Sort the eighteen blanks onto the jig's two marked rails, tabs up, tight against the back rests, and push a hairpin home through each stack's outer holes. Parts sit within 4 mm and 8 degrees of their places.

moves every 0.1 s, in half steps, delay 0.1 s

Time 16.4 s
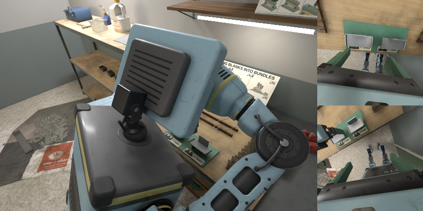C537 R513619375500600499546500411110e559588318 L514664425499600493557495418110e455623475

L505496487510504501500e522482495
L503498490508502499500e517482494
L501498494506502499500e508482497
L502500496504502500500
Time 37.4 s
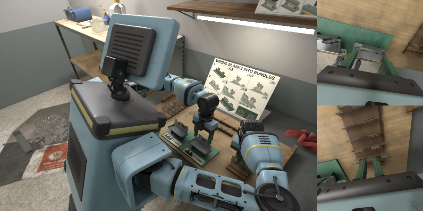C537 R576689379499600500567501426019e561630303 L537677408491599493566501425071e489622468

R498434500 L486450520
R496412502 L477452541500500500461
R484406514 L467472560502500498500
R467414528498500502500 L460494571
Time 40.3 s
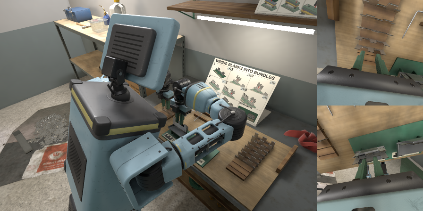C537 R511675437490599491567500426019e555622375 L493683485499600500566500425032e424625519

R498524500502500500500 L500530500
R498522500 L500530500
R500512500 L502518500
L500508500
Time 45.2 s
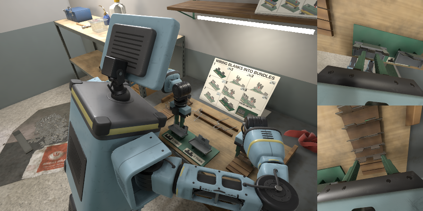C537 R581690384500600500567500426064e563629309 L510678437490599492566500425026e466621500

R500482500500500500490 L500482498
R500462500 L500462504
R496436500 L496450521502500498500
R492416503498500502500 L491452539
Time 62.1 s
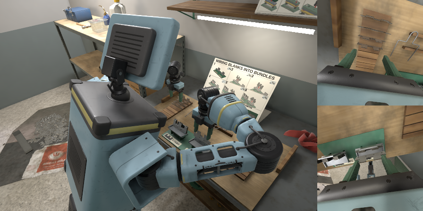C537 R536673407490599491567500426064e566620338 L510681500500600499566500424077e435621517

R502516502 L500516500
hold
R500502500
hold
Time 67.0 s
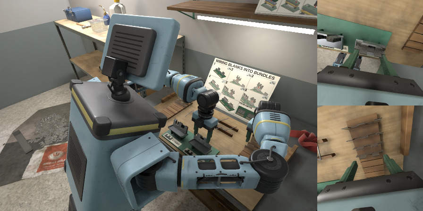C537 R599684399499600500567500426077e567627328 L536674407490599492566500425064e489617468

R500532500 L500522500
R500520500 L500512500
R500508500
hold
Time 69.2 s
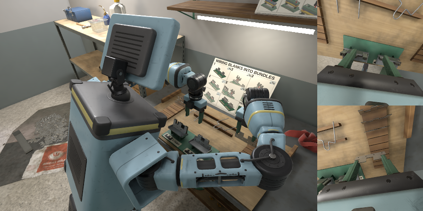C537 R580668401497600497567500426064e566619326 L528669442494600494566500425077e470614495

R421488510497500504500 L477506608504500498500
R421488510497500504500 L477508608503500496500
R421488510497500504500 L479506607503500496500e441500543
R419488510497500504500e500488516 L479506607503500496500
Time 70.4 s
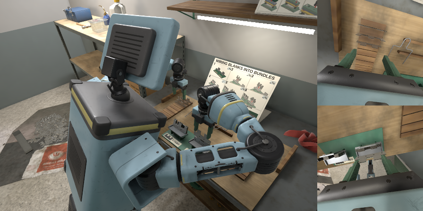C537 R535670406491599492567500426064e566620338 L515679504500600499566499425077e440621515

R502524502e500506500 L500522500e500506500
R502506500500500500500
R502500500 L500502500
R500502500
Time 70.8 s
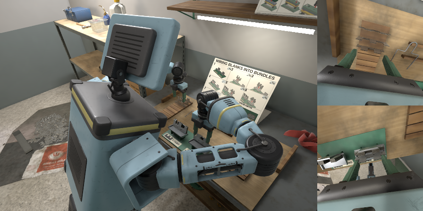C537 R535674406490599492567500426064e566621338 L515683505500600499566500425077e440622515

hold
hold
R500512500 L500514498
R500524500 L500530498
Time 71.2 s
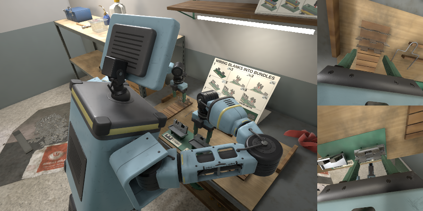C537 R535675406490599492567500426064e566621338 L515684505500600499566500425077e440622515

R500524500 L500530498
R500512500 L500518500
hold
R500502498
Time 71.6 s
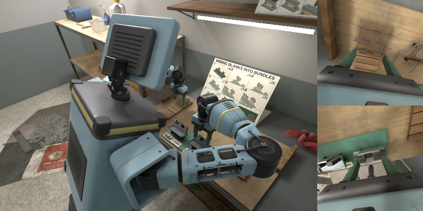C537 R535679407490599492567500426064e567623338 L515689504499600499566500425077e440625515

hold
R500502500500500500514 L502500500500500500460
R500500500498500500507 L502500500500500500460
R500500500 L500500500500500500460
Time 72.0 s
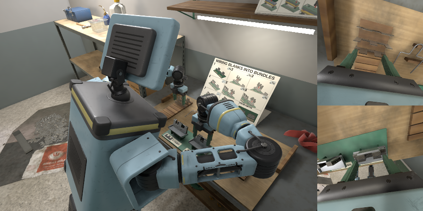C537 R535679406490599491567500426072e567623338 L515689504499600499566500425064e440625515

L500500500500500500490
R500490500 L500490500500500500490
R500472500 L500474500500500500490
R510456501502500500500 L501450492
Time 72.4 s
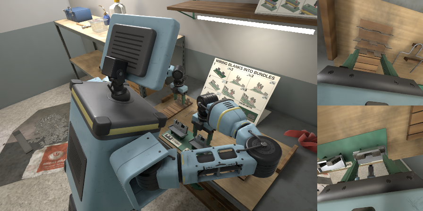C537 R535676406490599491567500426071e567622338 L516686504500600499566500425064e440624515

R526450501 L502426482
R546460499502500500500 L509420459e513458492
R563482501502500498500 L514432432498500502500
R572500499502500496461 L518452411
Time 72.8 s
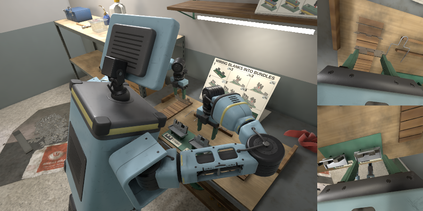C537 R544668407491599493567501425071e566619335 L517671496499600499566500425064e443616514

R575506501503500496500e500500486 L520472401497500504500
R575506501e500500486 L520484395
R575506503504500498500e499498494 L519488393497500504500
R575506501503500496500e500502496 L519488393497500504500
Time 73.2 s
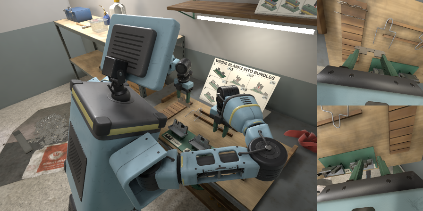C537 R560670407493600495567501426032e567619333 L521667474496600497566500425064e453613508

R575506501 L520492395496500502500
R575506501502500496500 L519492393496500502500
R573504503503500496500 L520488395496500502500e559488451
R573504501503500496500 L520488395497500504500e558486445
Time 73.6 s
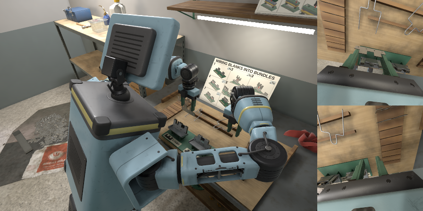C537 R576671408495600496567501426032e567620333 L525664451494600495566500425064e466612499

R575506501503500496500 L519488393497500504500e559490439
R575504501503500496500 L519488393496500502500e555494437
R573508501503500496500 L520492395496500502500e554496431
R573504503 L520488395496500502500e550494428
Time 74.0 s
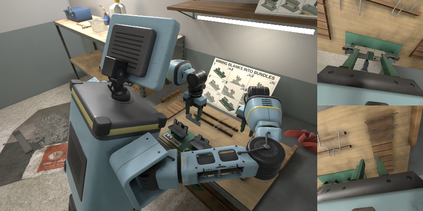C537 R592672408498600499567501426032e567621336 L530662429491599493566501425064e478610485

R573506501502500498500 L519490393e547494422
R568516500 L519506405e540504429
R561530501 L519536425e531516442
R544546501500500498500 L515556454
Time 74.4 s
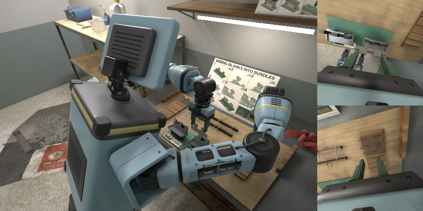C537 R607676408498600500567501426032e566623343 L534664409490599493566501425064e487611469

R525548503 L510554483
R508542501 L504542500
R502524500 L500524504
L500508502
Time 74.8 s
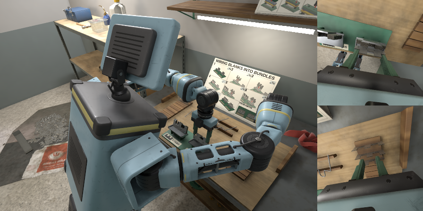C537 R610684409499600500567501426032e566627346 L535673407490599492566500425064e489616468

R498502500
hold
hold
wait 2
R502518500 L500512500
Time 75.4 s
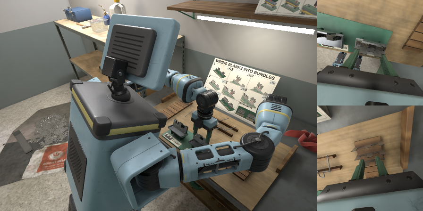C537 R610684409499600500567500426032e566627345 L535674407490599492566500425064e489616468

R502534500 L500524500
R500534502 L500522498
R500518502 L500512500
hold
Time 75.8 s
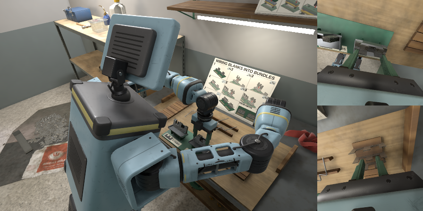C537 R610690409499600500567501426032e566629346 L535677406490599492566500425064e489618468

R500502500
hold
R500500500500500500468 L500500500500500500514
L500500500500500500507
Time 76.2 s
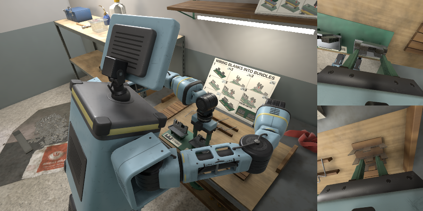C537 R610690409499600500567501426032e566630346 L535678407490599492566500425064e489618468

hold
R500500500
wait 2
R500490500 L500490500
R500474500 L500470500
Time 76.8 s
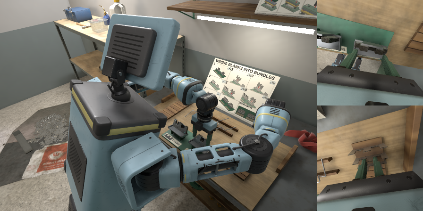C537 R610690409499600500567501426019e566629346 L535678407490599492566500425071e489618468

R492448503 L498454514
R480426504 L493450543e481464530
R459420511 L488462572502500500461e470470552
R430432518498500502500 L487484592502500498500
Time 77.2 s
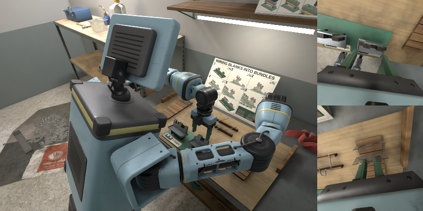C537 R607678409499600500567500426019e566623344 L534668412491599492566500425071e485612474

R408454523 L486502598502500498500
R396470527497500504500 L488506602504500498500
R392484527 L488506600504500498500
R389488529497500504500e499490510 L486506600504500498500
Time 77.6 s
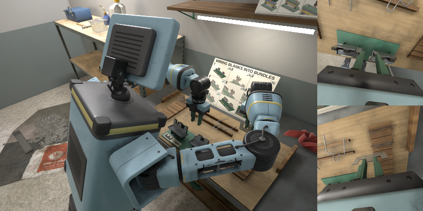C537 R587669414498600498567500426019e566620341 L531668434493600494566500425032e476613489

R389490531497500506500e498486518 L486506602504500498500e450498552
R389490529497500506500 L486506602502500498500e450500550
R389488529497500504500 L488504602502500496500e449500546
R389492529497500504500 L486508600504500498500
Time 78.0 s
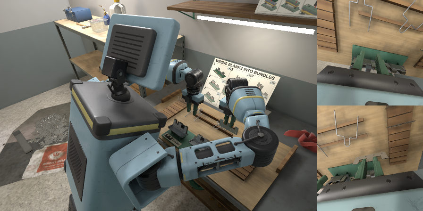C537 R564666420495600496567500426019e565617346 L528669455495600496566500425032e465614500

R391488529497500504500 L488504602503500496500
R389488529497500504500 L486506602504500498500
R389488529497500504500 L486506602504500498500
R391490529497500504500 L486506600504500498500e459500525
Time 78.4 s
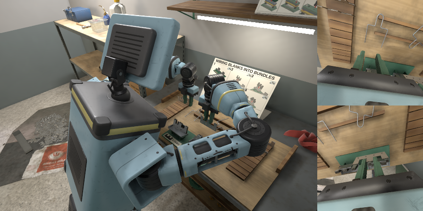C537 R540664426493599493567500426019e563616357 L525671477497600498566500425032e454615508

R390490527 L486506602
R393490529498500502500 L488504600502500498500
R405506528 L487514594
R424534525500500502500e476508551 L488530586
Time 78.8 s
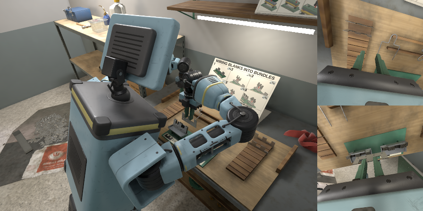C537 R517662432491599491567500425019e557614370 L523672499499600499566500425032e447617512

R454554518 L491546563
R483556510 L496550531
R500542504 L499540508
R504524502 L500522500e500502500
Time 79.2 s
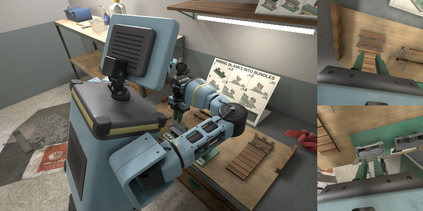C537 R509673435490599491567500425019e556619374 L521681509499600499566500425032e445622513

L500508500
R500502500
hold
hold
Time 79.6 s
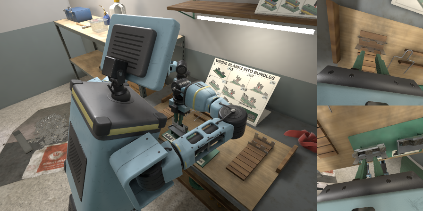C537 R509675436490599492567500425019e556620374 L521683510499600499566500425032e445622513

hold
R500512500 L502516500
R500524498 L502532500
R500522498 L500532500502500500500
R502512500 L500518500
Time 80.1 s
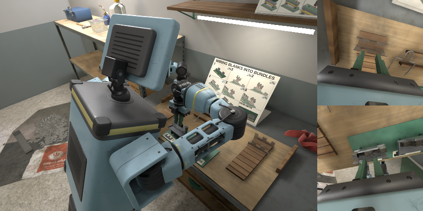C537 R509677435490599492567500425019e556621374 L521686509499600499566500425032e445623513

R500504500
R500502500 L500502500
R500500500500500500515 L500502500500500500468
R500500500500500500507
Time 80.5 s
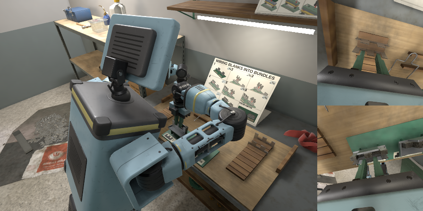C537 R509679435490599492567500425019e556622374 L521689509500600500566500425031e445624513

hold
hold
R500496500 L500496500
R500480500 L500482500
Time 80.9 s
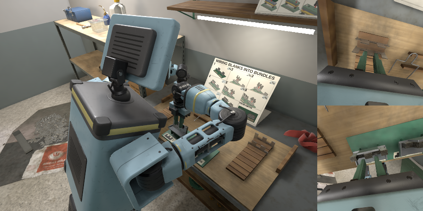C537 R509679435490599492567500425026e556622374 L521689509499600500566500425019e445624513

R504462500 L500462498
R529452492 L499442490
R561454485502500500506 L498428480
R586472482502498498500 L495430462498500500500e496462498
